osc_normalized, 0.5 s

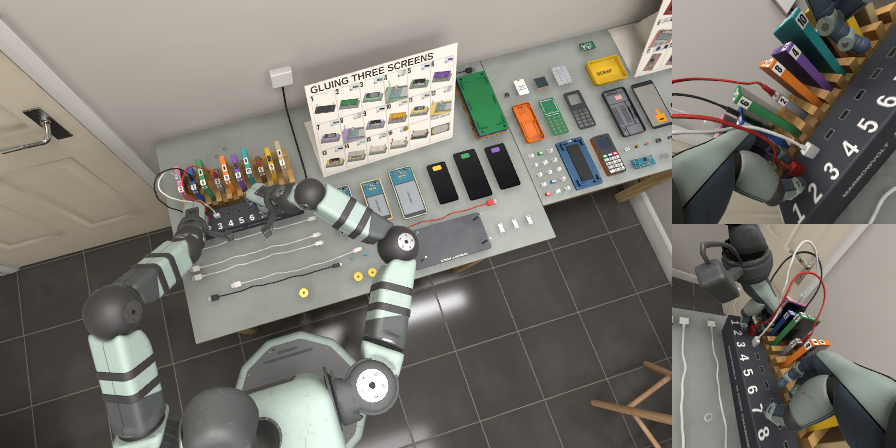R 559 -75 125, -10 14 -98, 82 57 0, 13, tips 12 22 104, 13 58 105, 6 37 63, -8 34 55. L 590 74 81, 4 4 -100, -100 4 -4, 12, tips 13 -22 105, 13 -56 105, 6 -37 59, -8 -34 54. Base. Camera 175 -150 1253, 25 -10 -96, -28 -96 2

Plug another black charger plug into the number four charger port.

[0.000, 0.000, 0.000, 0.000, 0.000, 0.000, 0.67, 0.000, 0.000, 0.000, 0.000, 0.000, 0.000, 0.000, 0.000, 0.000, 0.000, 0.000, 0.000, -0.003, 0.016, 0.079, 0.000, 0.000, 0.000, 0.69, 0.000, 0.000, 0.000, 0.000, 0.000, 0.000, -0.001, 0.002, 0.007, 0.000, 0.000, 0.000, 0.000, 0.000, 0.000]
